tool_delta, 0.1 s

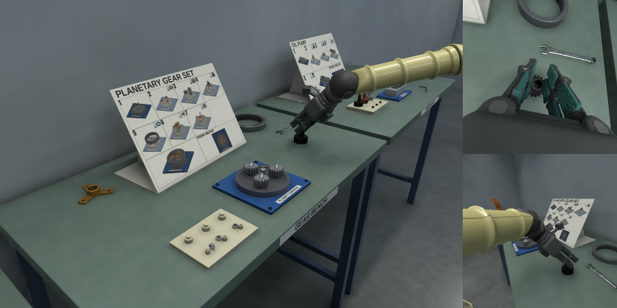R 243 467 1176, -42 76 49, 75 0 66, 23. Base. Camera 530, 0 44 90, 100 0 0

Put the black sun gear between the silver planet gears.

R503499497500500500477 B500500500
